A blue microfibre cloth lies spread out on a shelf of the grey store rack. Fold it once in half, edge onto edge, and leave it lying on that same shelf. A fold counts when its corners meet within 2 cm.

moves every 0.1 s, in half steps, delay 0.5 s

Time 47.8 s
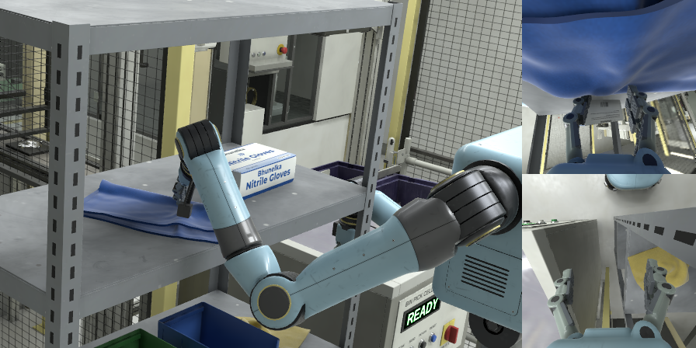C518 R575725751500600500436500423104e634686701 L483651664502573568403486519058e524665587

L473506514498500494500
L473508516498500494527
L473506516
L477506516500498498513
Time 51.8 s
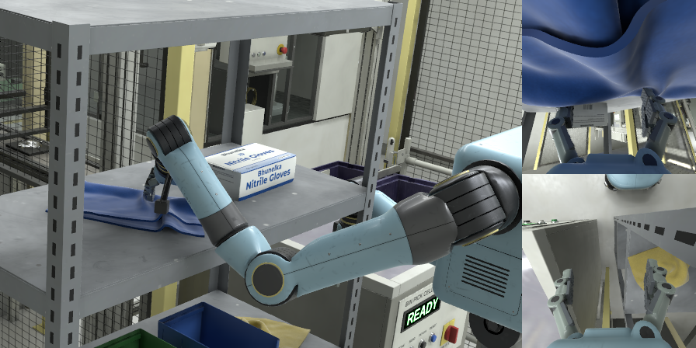C518 R575725751500600500436500423104e634686701 L472653669508574567402493519102e521658596

L541494405498494528473
L535510425498496526500
L526516450499498520492
L519518464499498518500
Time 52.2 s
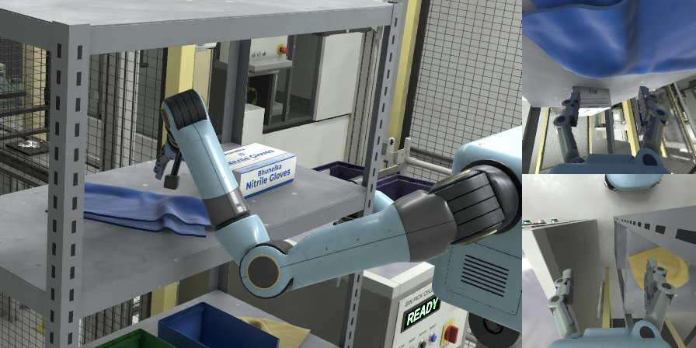C518 R575725751500600500436500423104e634686701 L477639663500575566403485517082e518654595

L518516469499498518500
L512510479
hold
L502500500
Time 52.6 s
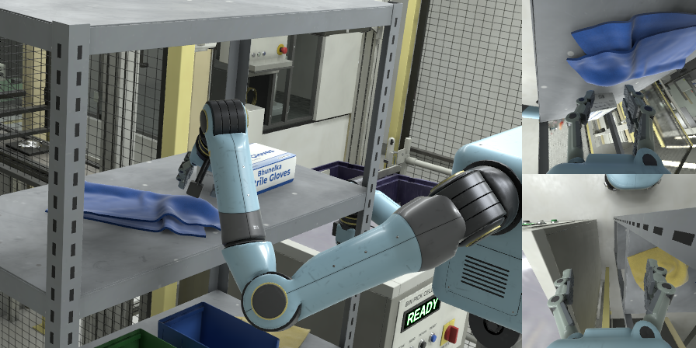C518 R575725751500600500436500423104e634686701 L484638645481574565407465513042e520658567

hold
hold
hold
L502498498
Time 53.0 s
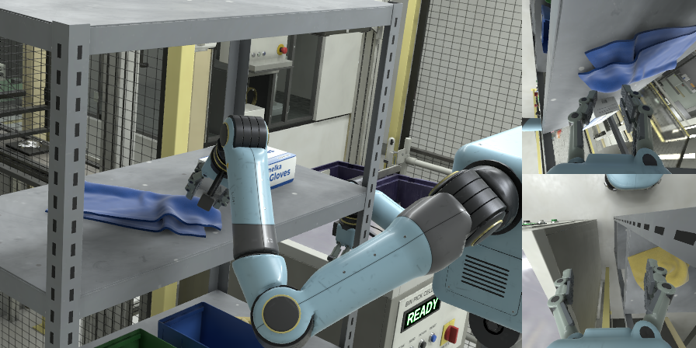C518 R575725751500600500436500423104e634686701 L487640641474572564410457512040e522657555

hold
L502498500
hold
hold
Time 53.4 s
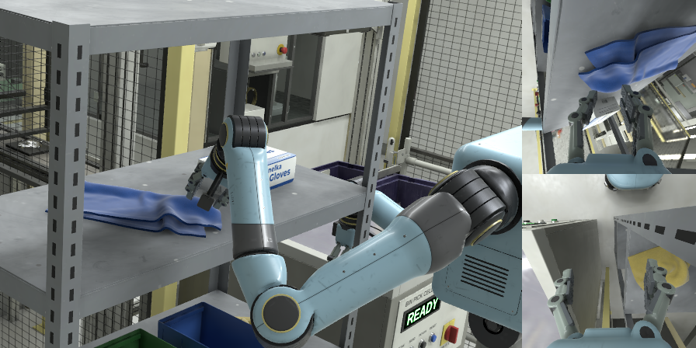C518 R575725751500600500436500423104e634686701 L487640641475572564410458512040e522657554

hold
L509526507501500508500
L513550515501500514500
L515550513503500516500
L511534509503500512500
L504522504
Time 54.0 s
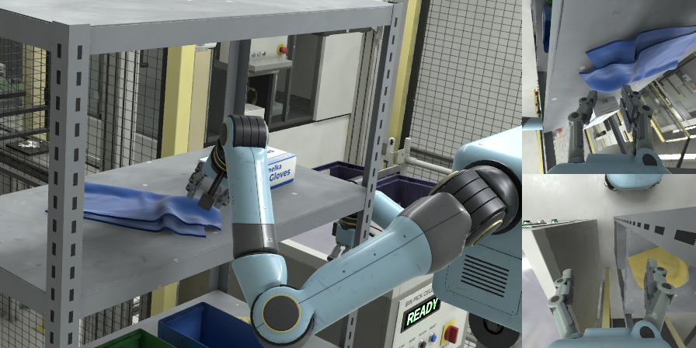C518 R575725751500600500436500423104e634686701 L487640641475572564410458512040e522657554

L500516498500500502500
L494508478
L489504457
L484502443
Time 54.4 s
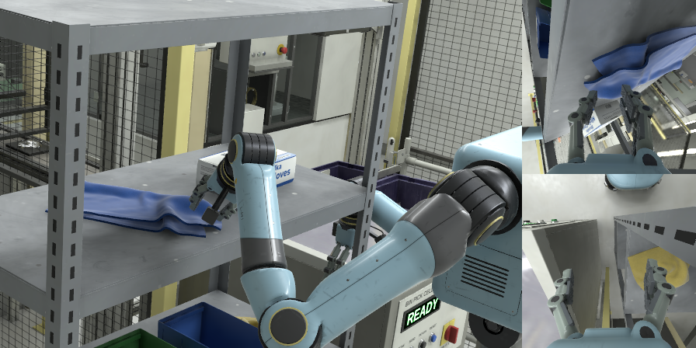C518 R575725751500600500436500423104e634686701 L489648643469570565414451512040e527662552

L486498445
L494488468
L501476490
L502454496499502492500
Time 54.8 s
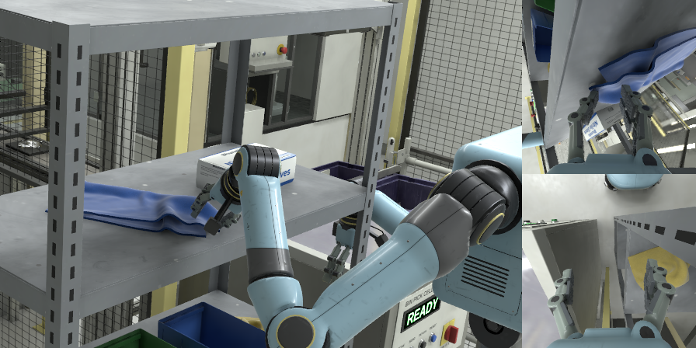C518 R575725751500600500436500423104e634686701 L489651643467568565415448511039e529662546

L499440492501502484500
L499456492501502486500
hold
L502498500
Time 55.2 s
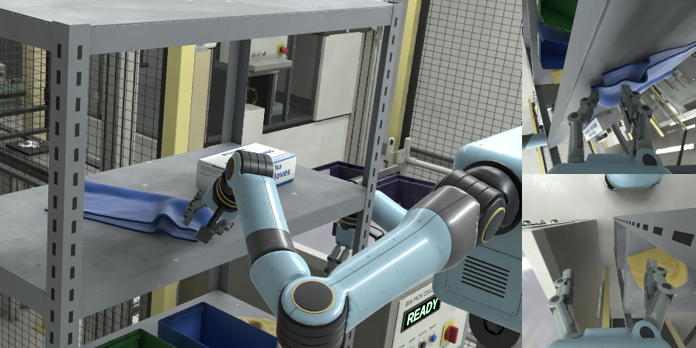C518 R575725751500600500436500423104e634686701 L487651633467568565415448511039e530639525

hold
hold
hold
L500498500
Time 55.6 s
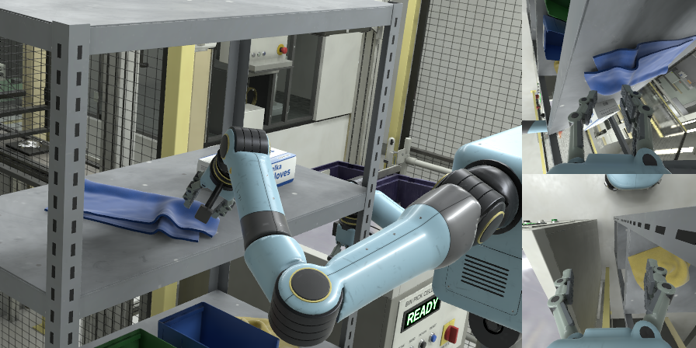C518 R575725751500600500436500423104e634686701 L487641632473571566412455512040e527637528

L500498502
hold
hold
hold
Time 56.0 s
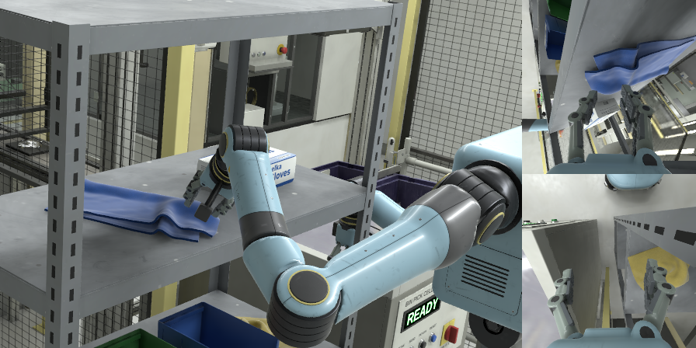C518 R575725751500600500436500423104e634686701 L487641632474571566411455513040e527637528

L494490521502502494503
L485480543501506488507
L477480572501510482500
L475486592500512476504
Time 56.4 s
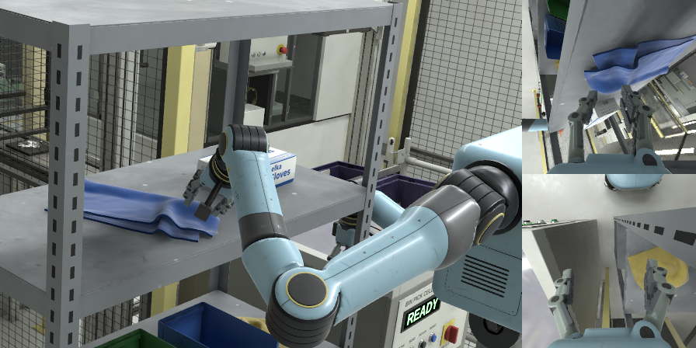C518 R575725751500600500436500423104e634686701 L487641632474571566411455513040e527639529

L476496602500512474500
L477508600500512474500
L482528582498510478500
L485546561499506482500
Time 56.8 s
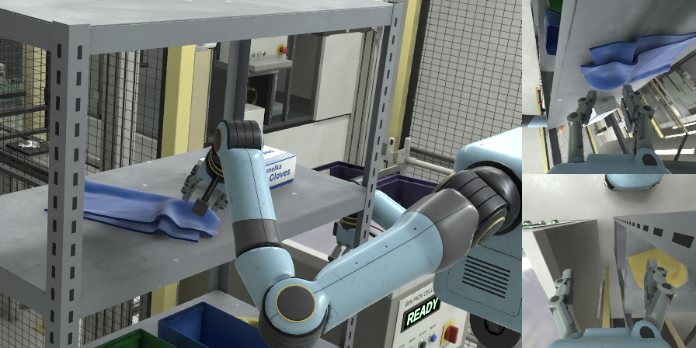C518 R575725751500600500436500423104e634686701 L485639635478571567410459514047e523649542

L491556535499502488500
L497556512499500490503
L500544500498500494500
L500528498500500496512
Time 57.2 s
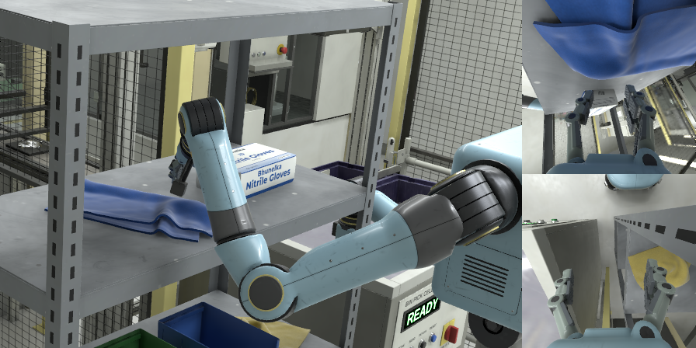C518 R575725751500600500436500423104e634686701 L479639657500573568405478523052e518657586

L504516500500498496500
L510508499498496496514
L514504499498498496500
L514504499498498496514
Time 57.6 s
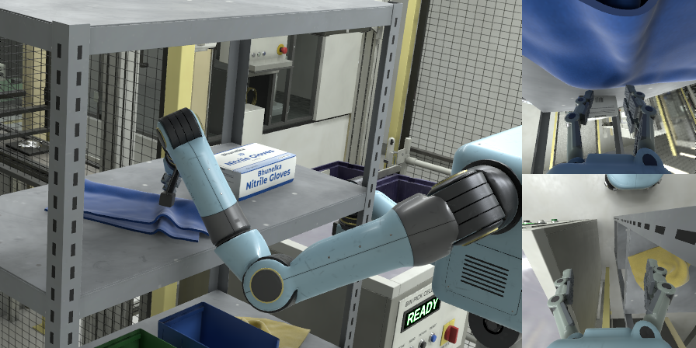C518 R575725751500600500436500423104e634686701 L477649664508574567404487525052e521659590

L514506501500498496500
L514506501500496496513
L516506501
L514506503498498496513
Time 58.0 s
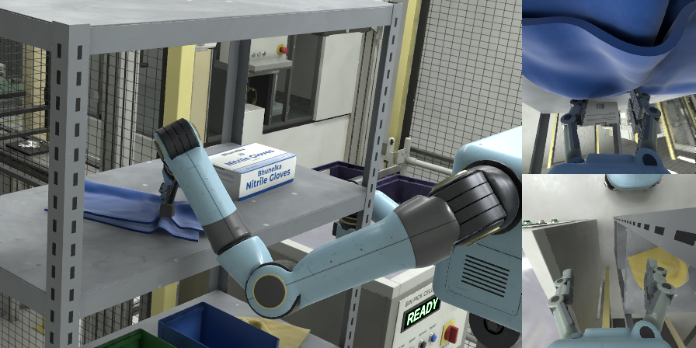C518 R575725751500600500436500423104e634686701 L478652664510574567404490525070e522661590

L514506503500498496500
L514506503500496496500
L512504501
hold
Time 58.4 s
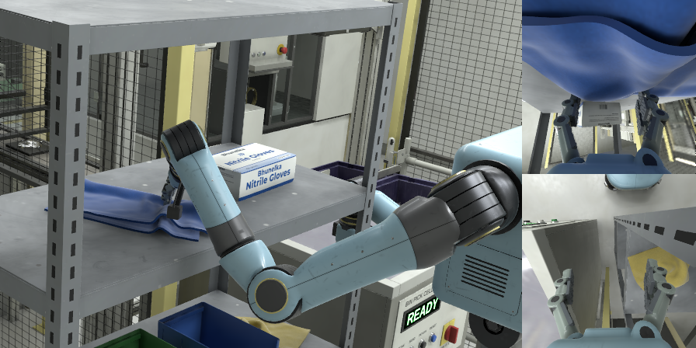C518 R575725751500600500436500423104e634686701 L481653664510574567403492523091e523663589

hold
hold
L494494500497500484492
L488484501494500472475
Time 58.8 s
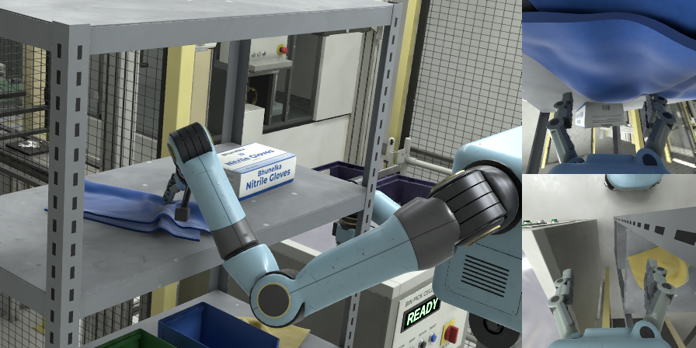C518 R575725751500600500436500423104e634686701 L484654664509574567402493520104e524665589

L482484501494498474500
L478490500497498482468
L476494500497498488500
L478498500497498492481
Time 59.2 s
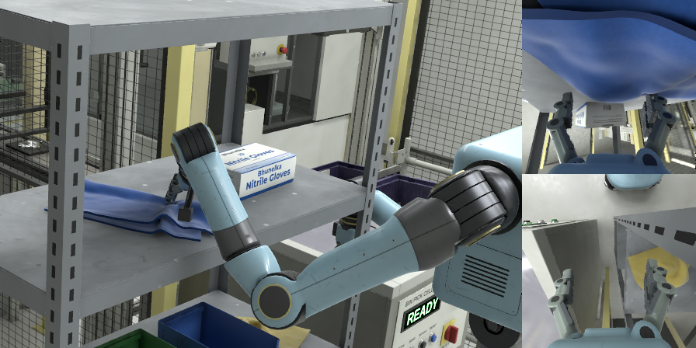C518 R575725751500600500436500423104e634686701 L484654664508574567402493520104e524665588

L478500502500496498500
L480504501500496506500
L488508499503498518500
L498512498504498528500
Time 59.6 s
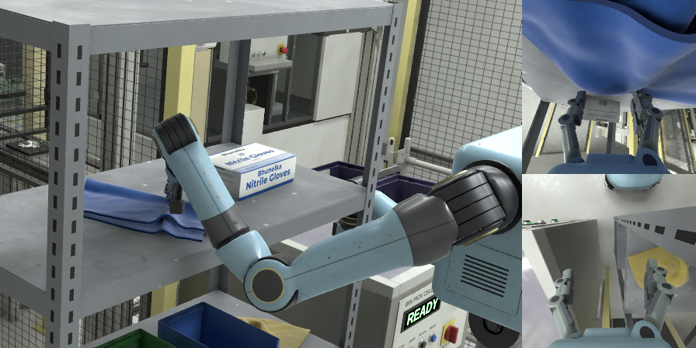C518 R575725751500600500436500423104e634686701 L481651664519574565402508519066e520659593

L504514498504498530500
L504514498504500526511
L506514498503502514500
L510512497500502504521
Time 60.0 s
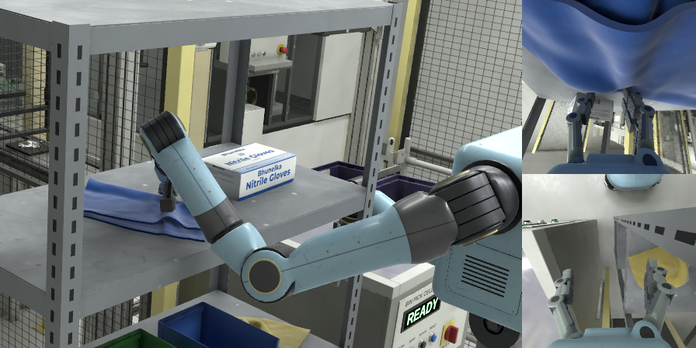C518 R575725751500600500436500423104e634686701 L476651665518574565402508518047e520657593

L514510497
L516510499498504500511
L518510499
L518510499500504496513
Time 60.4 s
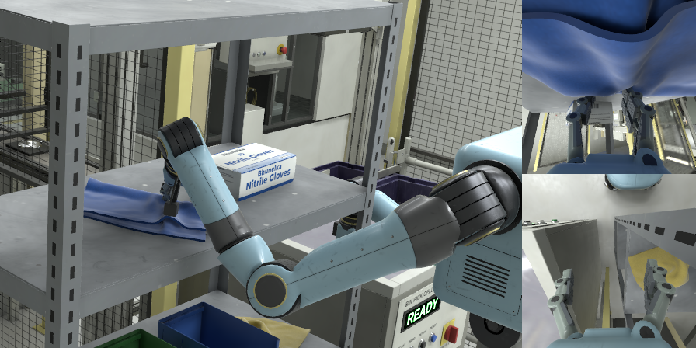C518 R575725751500600500436500423104e634686701 L477652665503574568402488517051e523663589

L518510499
L516510499500504496512
L518510499498504494500
L516508501
